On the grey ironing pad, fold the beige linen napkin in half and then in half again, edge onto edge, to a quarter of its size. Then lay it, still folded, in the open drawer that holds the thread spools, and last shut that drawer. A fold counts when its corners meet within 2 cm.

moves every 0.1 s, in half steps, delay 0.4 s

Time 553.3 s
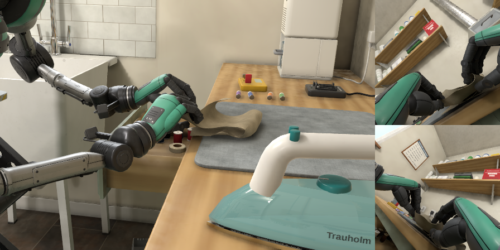C518 R500566470559538571525408529004t515535625i521557625m504552626r487548622l472554610e410561368 L505565492590542491458591506000t514459626i523450626m504453626r488453622l472451609e387554554

Rt499513495i499493497m501495497
Rt500521492i498490496m501493496
Rt501527490i498487495m501491496
Rm501492496
hold
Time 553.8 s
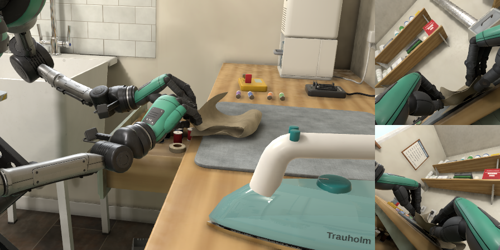C518 R500566469559538571525408529000t516537626i522553626m503550627r487547622l472549609e410561368 L505565492590542491458591506000t514459626i523450626m504453626r488453622l472451609e387554554

hold
hold
hold
R512488493495502504500 L514490503500498504500
R527474486490502508500 L528478507501498508500
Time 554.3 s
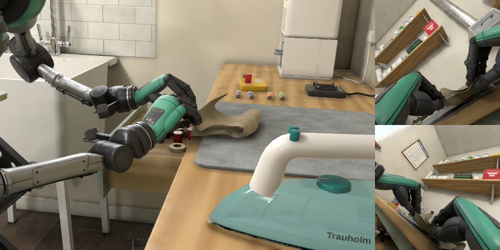C518 R500566470559538571525408529000t516538626i522552626m503550627r487547622l472549609e410561368 L505565492590542491458591506000t514459626i523450626m504453626r488453622l472451609e387554554

R539462479485504512500 L541466506502498510500
R543460477485504516500 L544462503500498513500
R544460479488502519500 L547460500501500515500e553492510
R545460483494500524500 L547458495502500516500e566482518
R543462484497500525500 L548458491503500518500e575476519
R543462484499498526500 L548458486503500518500e580472513
